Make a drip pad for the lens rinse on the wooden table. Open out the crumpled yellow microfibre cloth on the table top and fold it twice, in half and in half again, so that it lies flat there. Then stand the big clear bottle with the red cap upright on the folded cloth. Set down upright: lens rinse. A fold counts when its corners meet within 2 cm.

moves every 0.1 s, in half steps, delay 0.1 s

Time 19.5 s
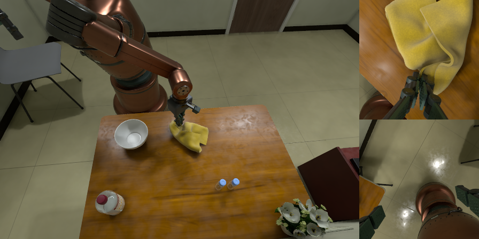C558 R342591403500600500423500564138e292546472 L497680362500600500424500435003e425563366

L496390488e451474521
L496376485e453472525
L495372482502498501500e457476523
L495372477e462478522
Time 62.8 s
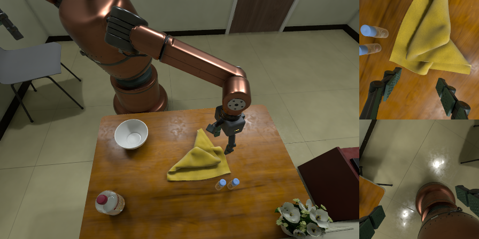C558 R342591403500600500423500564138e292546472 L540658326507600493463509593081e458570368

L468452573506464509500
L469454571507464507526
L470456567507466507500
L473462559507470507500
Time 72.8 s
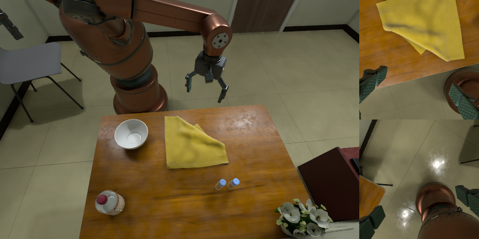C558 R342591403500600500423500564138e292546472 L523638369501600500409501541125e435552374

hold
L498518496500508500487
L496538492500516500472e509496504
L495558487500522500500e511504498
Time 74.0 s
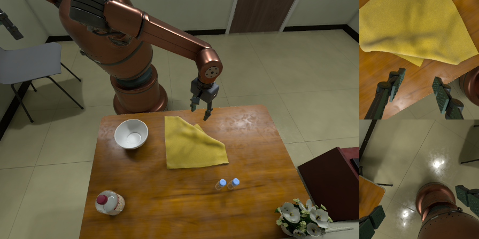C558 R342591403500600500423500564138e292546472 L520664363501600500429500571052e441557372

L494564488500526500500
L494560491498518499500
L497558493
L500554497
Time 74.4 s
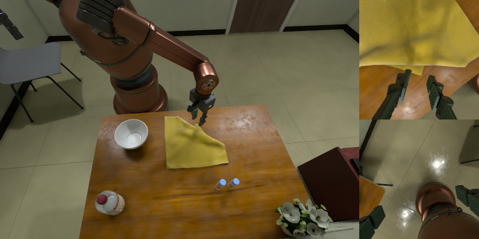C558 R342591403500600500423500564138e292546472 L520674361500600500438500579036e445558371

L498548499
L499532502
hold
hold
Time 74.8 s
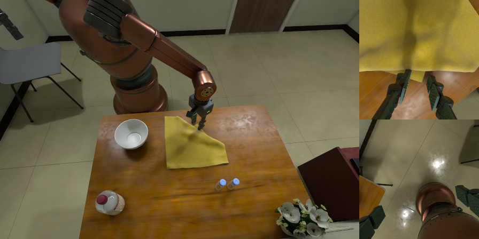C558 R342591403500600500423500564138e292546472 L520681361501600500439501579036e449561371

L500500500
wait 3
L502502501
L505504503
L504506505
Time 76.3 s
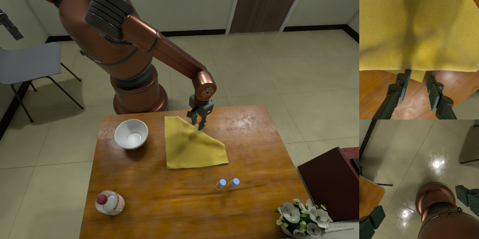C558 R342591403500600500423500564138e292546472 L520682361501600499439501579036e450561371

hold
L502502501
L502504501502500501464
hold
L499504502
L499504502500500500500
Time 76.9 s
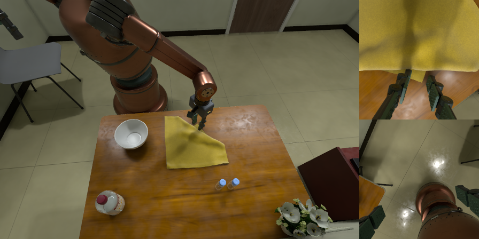C558 R342591403500600500423500564138e292546472 L520683361501600499439501579033e450561371

hold
hold
hold
hold
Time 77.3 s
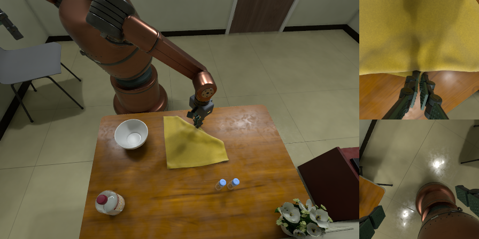C558 R342591403500600500423500564138e292546472 L520683361501600499439501579004e450561371

hold
hold
hold
hold
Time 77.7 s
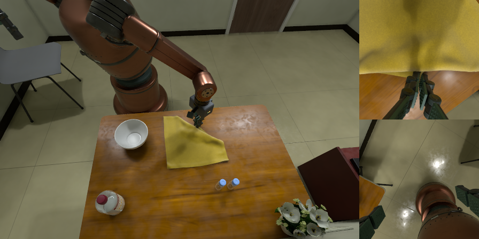C558 R342591403500600500423500564138e292546472 L520683361501600499439501579003e450561371

L517494510502510501500
L536486518502520504500
L556482528502530504500
L566482532500536503500
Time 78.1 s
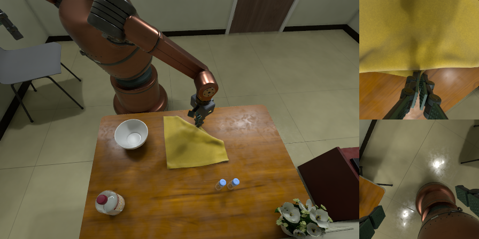C558 R342591403500600500423500564138e292546472 L524682363500600500444500583003e454562371

L569486534500540500500e543524501
L572492536501542498500e543530498
L572498536501544498500
L570504532498542499500
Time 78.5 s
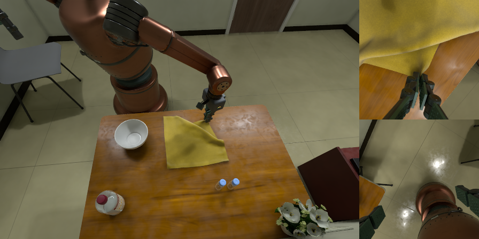C558 R342591403500600500423500564138e292546472 L536680368499600501465499594003e462567372

L564508531498538499500
L555512526498530499500
L534510517500520497500
L517506510
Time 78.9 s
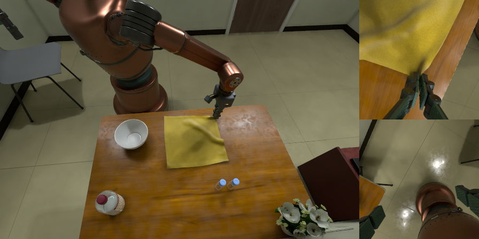C558 R342591403500600500423500564138e292546472 L547681373499600501486499599003e470570374

hold
hold
hold
L500500500500500503523
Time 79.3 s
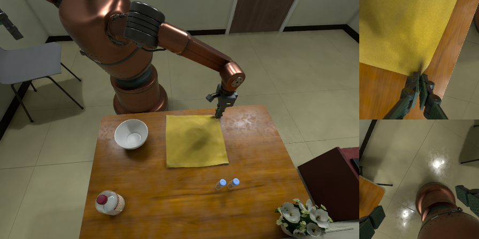C558 R342591403500600500423500564138e292546472 L548682374500600500489500599003e470570374

L500498500
hold
hold
hold
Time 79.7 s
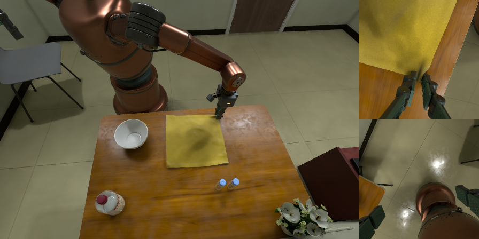C558 R342591403500600500423500564138e292546472 L548682374499600501488499599023e471570374

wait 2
L500498500
L500492500500500500503
L499474502
L499452502500500500508
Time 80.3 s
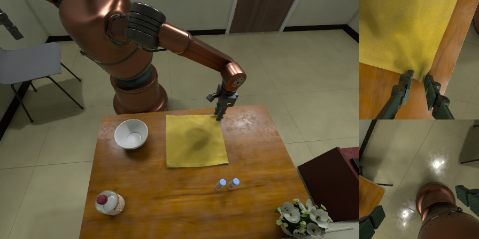C558 R342591403500600500423500564138e292546472 L548681374499600501488499599029e470570374

L500428500
L501414496500500500518
L500416493
L500424490500500500527
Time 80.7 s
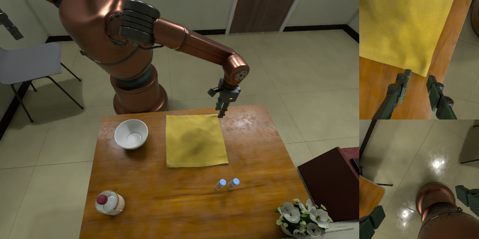C558 R342591403500600500423500564138e292546472 L548671374499600501488499599039e467568374

L501430488
L500432486500500500527
L502432484
L502432484500500500524
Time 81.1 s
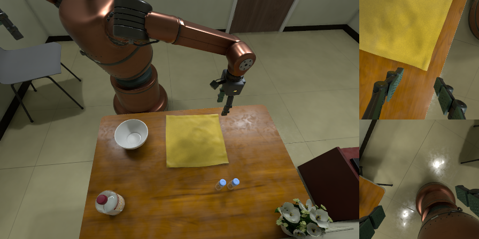C558 R342591403500600500423500564138e292546472 L548658372500600500489500599073e463565373

L502432484
L502432484500500500521
L500436486
L500442486
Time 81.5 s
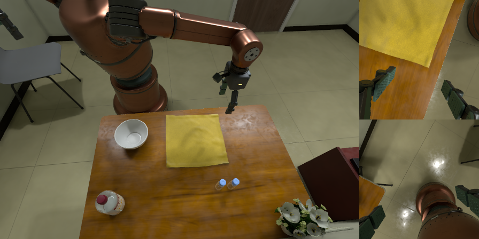C558 R342591403500600500423500564138e292546472 L548647369500600501489499599101e460564373

L500460490
hold
hold
hold
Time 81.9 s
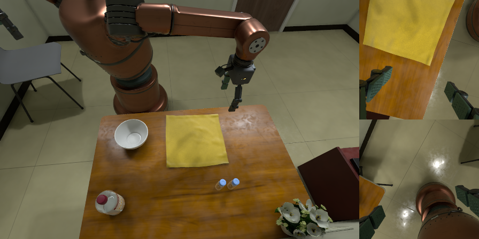C558 R342591403500600500423500564138e292546472 L548639367500600501489499599110e459563373

L499520509500502500489
L497542515500502500473
L495566521500504500500
L494578523500504500464
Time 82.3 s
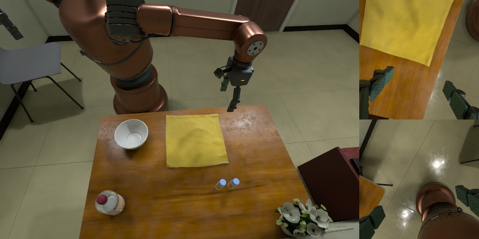C558 R342591403500600500423500564138e292546472 L548645368500600501490499599096e460564373

L492584526500504500500
L490586527500504500466
L490586527500504500500
L492584526500504500469e520504507
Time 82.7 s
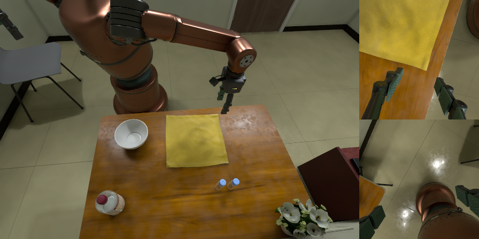C558 R342591403500600500423500564138e292546472 L546660373499600501492499600060e462565373

L493582524500504500500
L492580521500504500485
L495574518
L496564512
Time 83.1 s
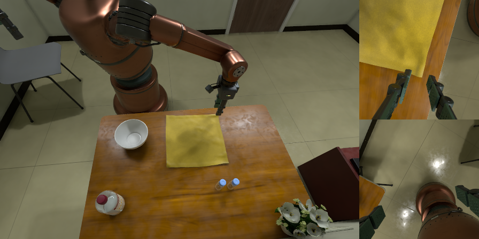C558 R342591403500600500423500564138e292546472 L545672376499600501494499600036e465566374

L497556508
L499548504e514518498
L499532502e508514496
Le501510496
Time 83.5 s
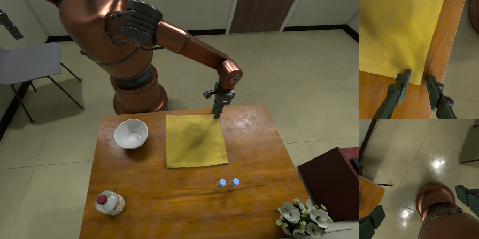C558 R342591403500600500423500564138e292546472 L545683377499600501495499600036e469570374

L499506502
hold
hold
L499506502500500500463
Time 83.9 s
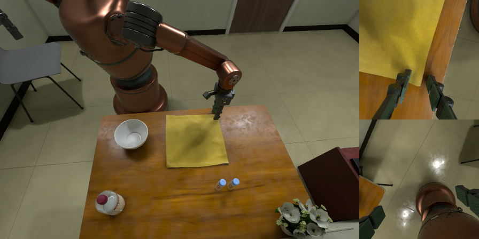C558 R341591403500600500423500564138e292546472 L545683377500600500495500600036e469570373

hold
hold
hold
hold
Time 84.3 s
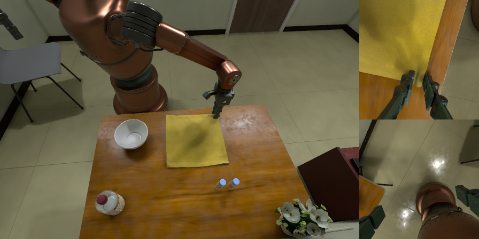C558 R342591403500600500423500564138e292546472 L545683377500600499495501600012e469570374

hold
L500502503
hold
hold
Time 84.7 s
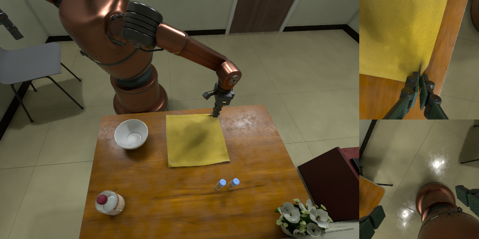C558 R342591403500600500423500564138e292546472 L545683377500600500495500600004e469570373

hold
hold
hold
L501484491
L501462478
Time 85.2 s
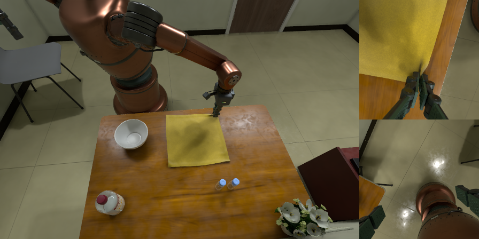C558 R342591403500600500423500564138e292546472 L545683377500600500495500600003e469570373

L502438460
L501424450
L504420439
L504424432
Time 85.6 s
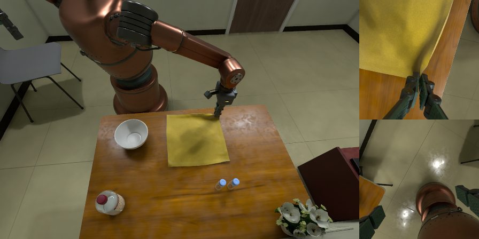C558 R342591403500600500423500564138e292546472 L545673370500600500495500600003e464568372

L504434425
L504444417
L505458410
L505472406
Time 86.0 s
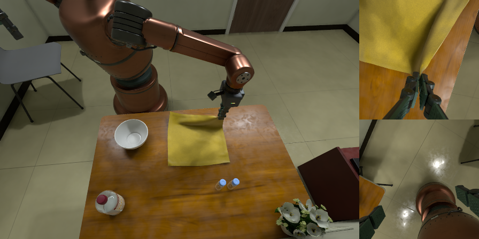C558 R342591403500600500423500564138e292546472 L546662357500600501495499600003e462569371

L505494403500500500500
L503514406
L503526416
L503528433
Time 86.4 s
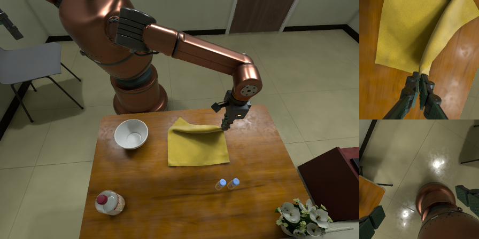C558 R342591403500600500423500564138e292546472 L547661340499600501495499600003e467574370

L503518461
L501508481
hold
hold
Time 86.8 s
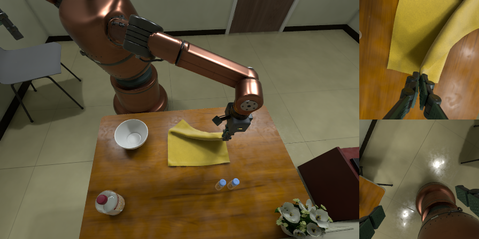C558 R342591403500600500423500564138e292546472 L547665334500600501495499600003e469576370

hold
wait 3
L503510485498500499500
L504522466496500495500
L506536450493500493500
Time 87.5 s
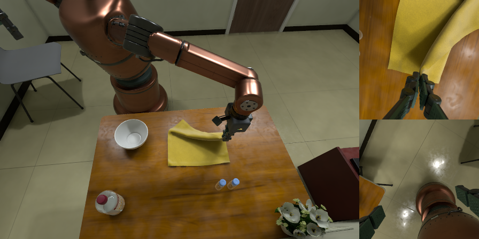C558 R342591403500600500423500564138e292546472 L547665332500600500495500600003e470577370

L508542444490500490500
L506544450490500490500
L506546457490500493500
L504544466492500494500
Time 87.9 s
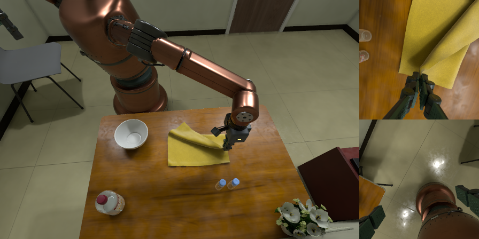C558 R342591403500600500423500564138e292546472 L549673323505600496495505600003e472581370

L503542475493500495500
L502528484
L500512493497500498500
hold
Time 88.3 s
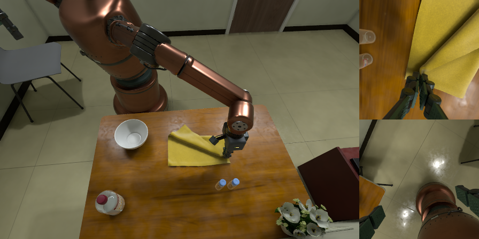C558 R342591403500600500423500564138e292546472 L549680319507599493495508600003e474583370

L498498499498500499500
hold
hold
L499498502500500500522
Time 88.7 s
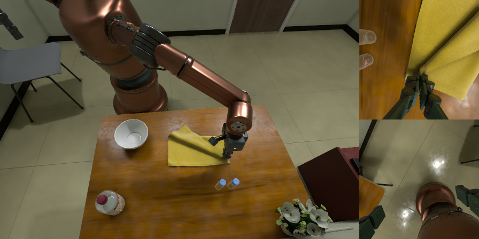C558 R342591403500600500423500564138e292546472 L549680319508599492495508600003e473583370

hold
hold
hold
hold
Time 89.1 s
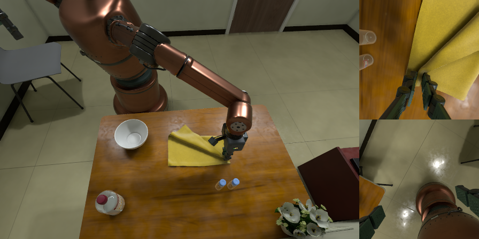C558 R342591403500600500423500564138e292546472 L549680319508599492495508600018e473583370

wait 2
L500498500
L500492500500500500504
L500472500
L498446503500500500515
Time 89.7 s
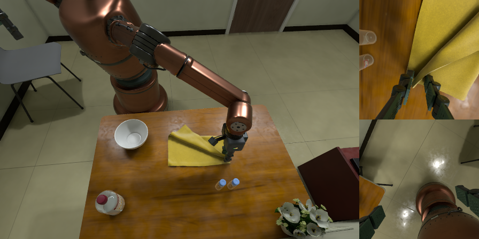C558 R342591403500600500423500564138e292546472 L549679319508599492495508600029e473582369

L487420515
L471410534502500501524
L450416557503500502500e427426500
L433430578505500506524
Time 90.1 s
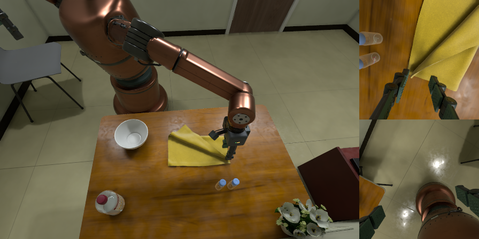C558 R342591403500600500423500564138e292546472 L547668321508599492495508600049e467577369

L422440589505500506500
L419446594508500506528
L416446595508500506500
L415448596510498507527
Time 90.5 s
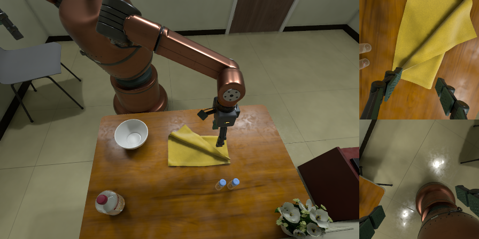C558 R342591403500600500423500564138e292546472 L535657334505600494495506600078e452563370

L415448596509498509500
L417450593509498509519
L427456583
L440464568507500505500
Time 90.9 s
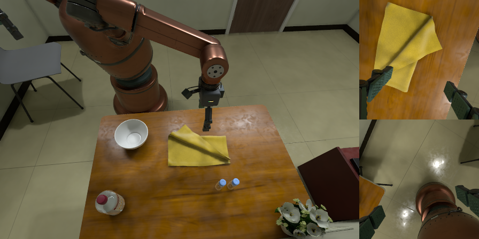C558 R342591403500600500423500564138e292546472 L521648351502600497494503600112e437554373

L462478544e460492504
hold
hold
hold
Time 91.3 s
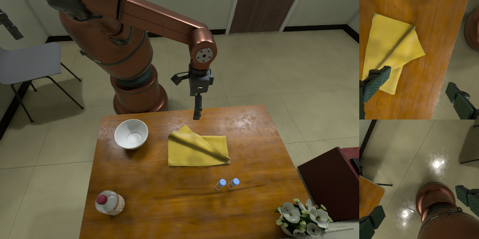C558 R342591403500600500423500564138e292546472 L513643359501600499494501600115e428550376

hold
L494518501502508501487
L490540500502516501472
L484560501500524500500
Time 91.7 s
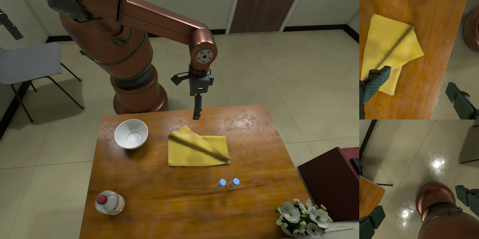C558 R342591403500600500423500564138e292546472 L512644359500600500495500600115e429551375

L482570502500526500461
L482572502500526500500e508506496
L480572501500526500461e502520484
L483572500500528500500e503522482
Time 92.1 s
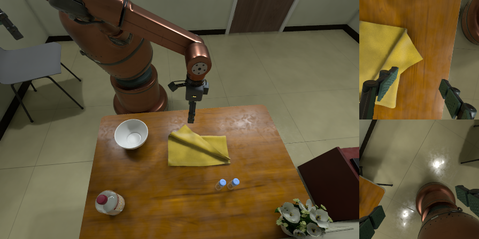C558 R342591403500600500423500564138e292546472 L509657359500600501511499599080e430552374

L482572502500528500464e509516487
L482572502498528499500
L483570503498526499478
L486566500498520499500
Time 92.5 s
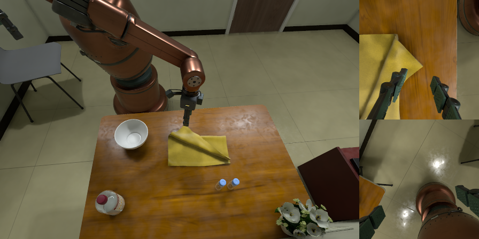C558 R342591403500600500423500564138e292546472 L507668359500600501526499597048e432554372

L490560500500512500500
L493556500
L497550500
L499534502
